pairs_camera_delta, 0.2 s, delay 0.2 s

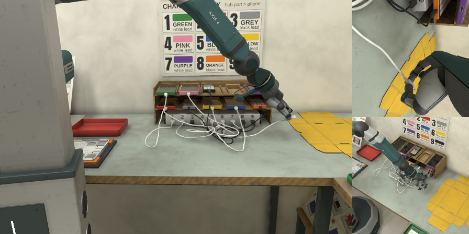R 363 9 909, 59 77 -25, 41 -2 91, 0, tips 18 36 106, 20 55 108, 6 44 63. Base. Camera 1178, -3 -96 -29

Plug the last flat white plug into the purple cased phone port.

position x=+0 y=-20 z=+8 rotation rx=-11.0 ry=-10.3 rz=-6.8 thumb thumb_x=+1 thumb_y=+9 thumb_z=-4 index index_x=+1 index_y=-9 index_z=-5 middle middle_x=+0 middle_y=+0 middle_z=+0 | base forward=+0 left=+0 turn_left=+0.0
